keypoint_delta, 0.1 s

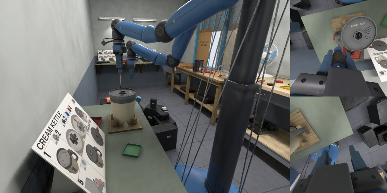R -100 262 1154, 0 100 0, 3 0 100, 57. L -156 150 957, 0 100 0, -13 0 -99, 33. Base. Camera 507, 0 35 94, 100 -1 0

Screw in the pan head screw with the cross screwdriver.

R499500500 L500498500504501531495501466 B500500500
